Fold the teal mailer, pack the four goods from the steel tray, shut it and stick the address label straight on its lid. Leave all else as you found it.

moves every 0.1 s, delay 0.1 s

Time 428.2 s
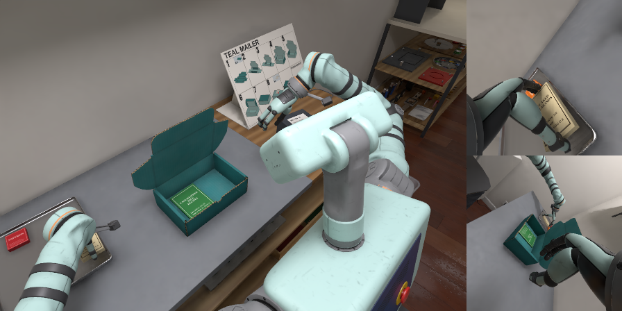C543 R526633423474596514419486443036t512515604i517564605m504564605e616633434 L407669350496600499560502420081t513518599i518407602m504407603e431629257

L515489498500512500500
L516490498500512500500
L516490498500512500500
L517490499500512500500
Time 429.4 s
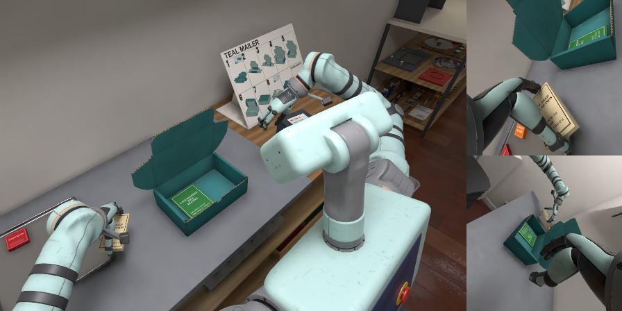C543 R526633423474596514419486443036t512515604i517564605m504564605e616633434 L429658350495600502505502400081t513518600i518408602m504407604e432626254

L521494506500515500500
L522493508500515500500
L522493510500515501500
L524494512500515501500
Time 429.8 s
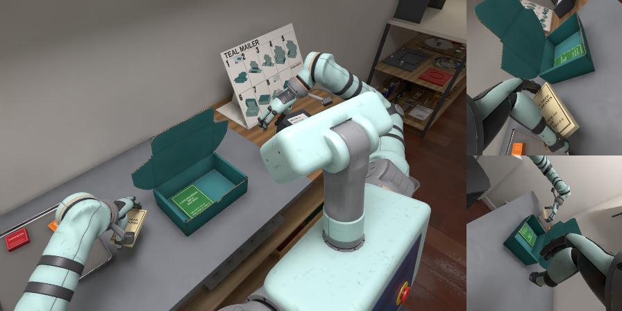C543 R526633423474596514419486443036t512515604i517564605m504564605e616633434 L438656354494600503482502402081t513517599i518408602m504407603e430628260

L526495514501515501500
L527495516501516500500
L527495517500516500500
L526495518500515501500
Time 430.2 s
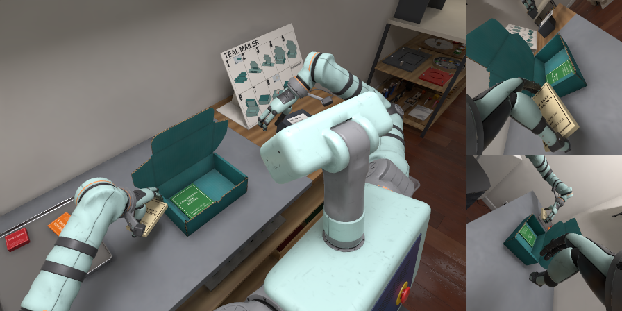C543 R526633423474596514419486443036t512515604i517564605m504564605e616633434 L448654361494600505459502409081t513517599i518408602m504407603e427631272

L525496518501514501500
L525498519501512500500
L525499520501510500500
L524500522500509500500
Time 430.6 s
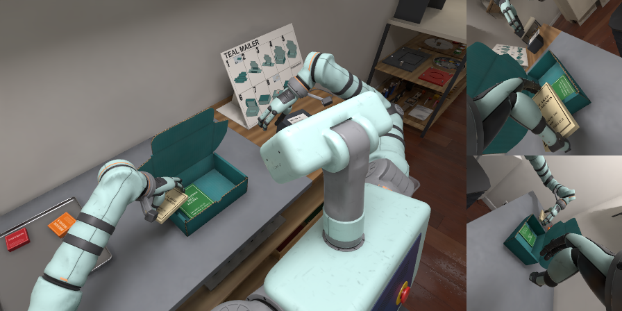C543 R526633423474596514419486443036t512515604i517564605m504564605e616633434 L459654370494600506442502419081t513517599i518408602m504407603e427633286

L523502523500508500500
L522504521501507500500
L520505518501507500500
L515508514501505500500
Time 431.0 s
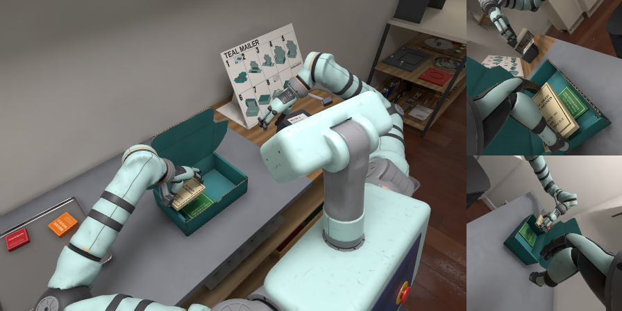C543 R526633424474596514419486443036t512515604i517564605m504564605e616633434 L469656380495600507432502427081t513517599i518408602m504407603e429636300

L510511509501503500500
L506517505501502500500
L504522502
L501523500e504521500
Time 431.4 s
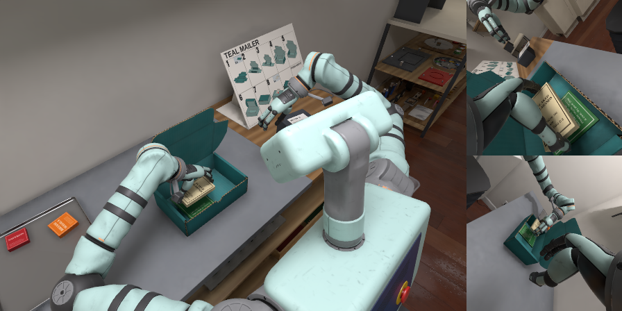C543 R526633423474596514419486443036t512515604i517564605m504564605e616633434 L473663384495600508429502430081t513517599i518408602m504407603e431641303

L499521499
L500520499
L500518499500500500500
L500510499
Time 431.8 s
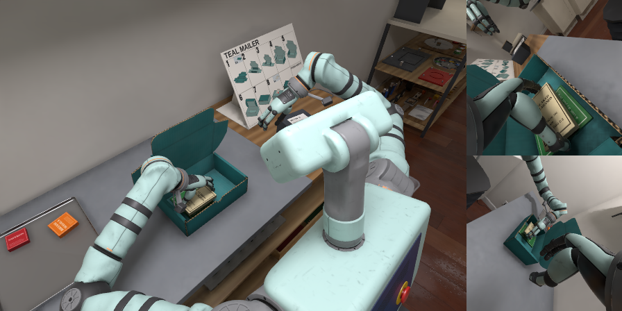C543 R526633423474596514419486443036t512515604i517564605m504564605e616633434 L473673385495600508429502430081t513517599i518408602m504407603e432648302

hold
hold
hold
L500500498
L500502498499500499500
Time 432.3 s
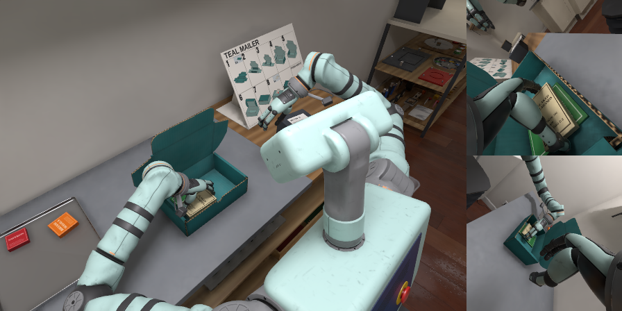C543 R526633423474596514419486443036t512515604i517564605m504564605e616633434 L473675385495600508429502430081t513517599i518408602m504407603e432649302

L500503499
L500503499
hold
hold
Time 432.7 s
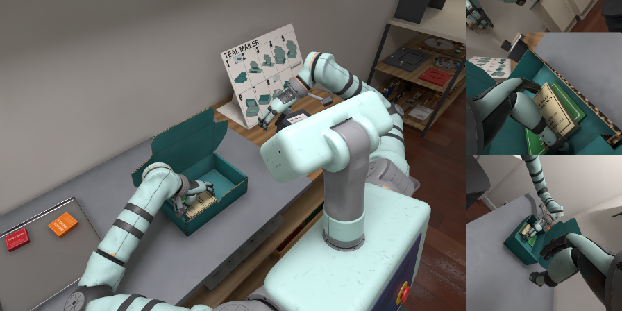C543 R526633423474596514419486443036t512515604i517564605m504564605e616633434 L473676385496600507429502430081t513517599i518407602m504407603e432650301

Lt497497501i500507502m499500500
Lt500499500i500502501m499500500
Lt500501500i500499500m500499500
Lt500501499i500499499m501499499
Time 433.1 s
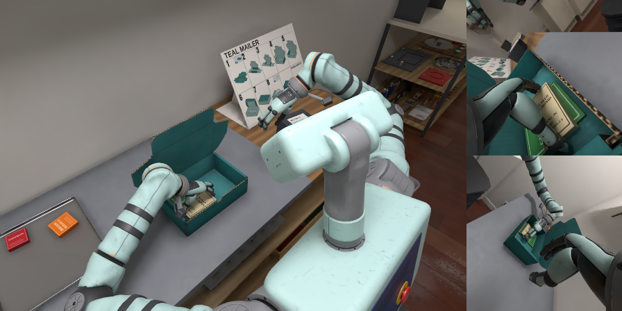C543 R526633423474596514419486443036t512515604i517564605m504564605e616633434 L473676384496600507429502430081t513518599i518406602m503407603e432650301

Lt499502499i500499499m501498499
Lt501503498i500498498m500497498
Lt502505497i500494496m500494496
Lt500504497m500494496
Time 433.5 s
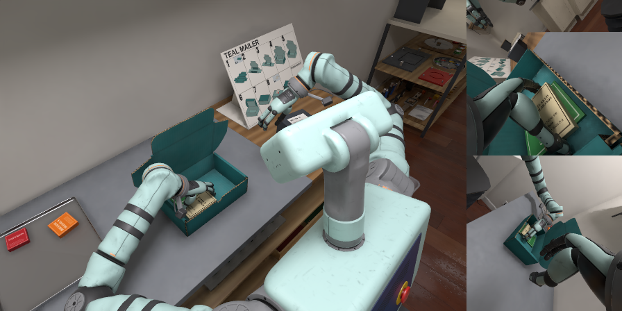C543 R526633423474596514419486443036t512515604i517564605m504564605e616633434 L473676384496600507429502430081t513522597i518403599m504403601e432650301

Lt499501500
hold
Lt500499501
hold
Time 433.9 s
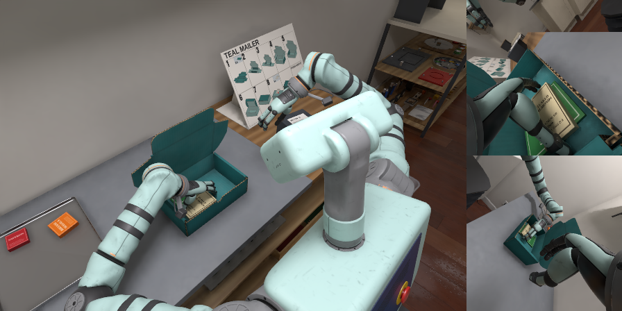C543 R526633423474596514419486443036t512515604i517564605m504564605e616633434 L473676384496600507429502430081t513523597i518399597m504399598e432650301

L500497499
L500489499
L500480499502499501500
L501475498502498502500
L500474497502497501500
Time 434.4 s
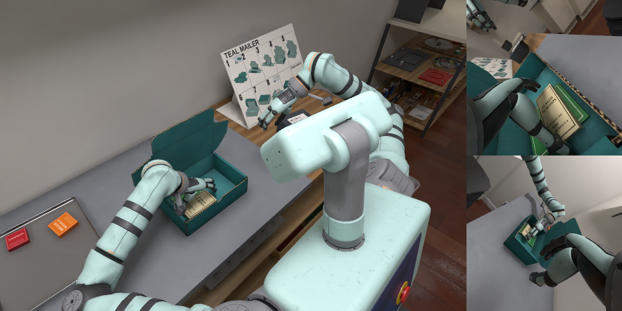C543 R526633423474596514419486443036t512515604i517564605m504564605e616633434 L473671385495600508429502429081t513522597i518399597m504399598e431645302

L499472495502496501500
L497470493501495501500
L494474490500494501500
L492481489500493500500
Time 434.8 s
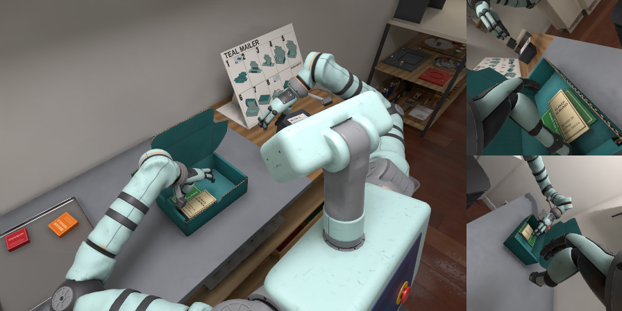C543 R526633423474596514419486443036t512515604i517564605m504564605e616633434 L472659383493599509434502425081t513522597i518399597m504399598e429637300

L494490493
L498496497
L500499499500499500500
hold
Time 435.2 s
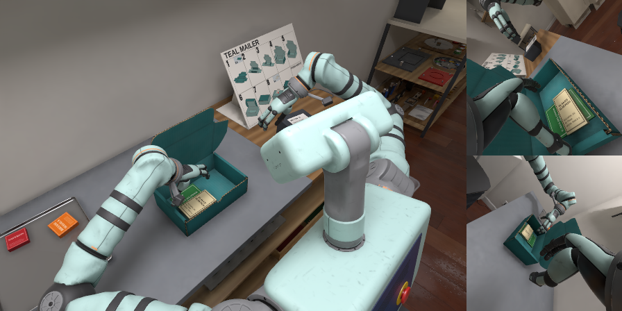C543 R526633423474596514419486443036t512515604i517564605m504564605e616633434 L470656380492599509438503421081t513522597i518399597m504399598e429635298

hold
L494494492500495500500t500498501i500502502m500502502
L488491485499490500500t500491505i500508505m500508505
L484492481499487499500t500488506i500512507m500512506
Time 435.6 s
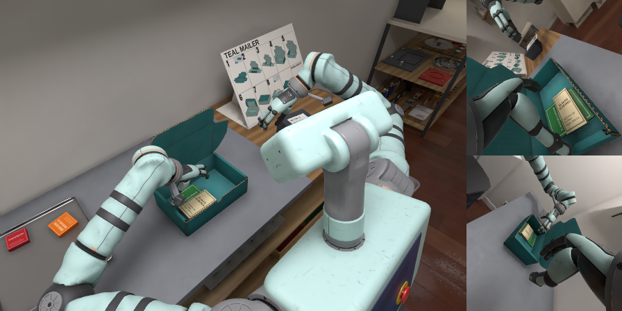C543 R526633424474596514419486443036t512515604i517564605m504564605e616633434 L468655378492599508443502418081t513522597i518400598m504400599e428633294

L482493481499487499500t500490505i500513506m500513505
L481494481499487499500t500494503i500511504m500511503
L481495480498486499500t500495502i500504502m500503501
L480497481498486499500i500503500m500503500
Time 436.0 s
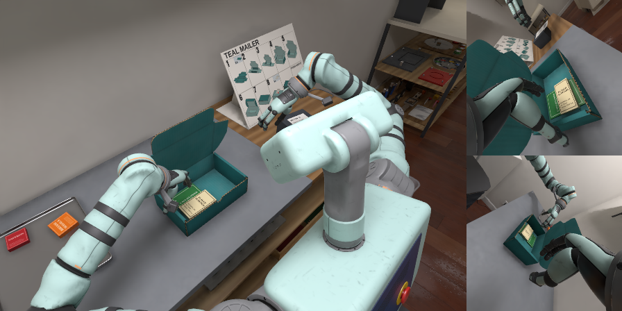C543 R526633423474596514419486443036t512515604i517564605m504564605e616633434 L460652370492600505461502408081t513511603i518415605m504414605e427629282

L480498482499486500500t500497501i500502500e501497477
L480498484500486500500t500498501
L479499485500486500500t500496501i500501500
L477500487500485499500t500498500i500499500
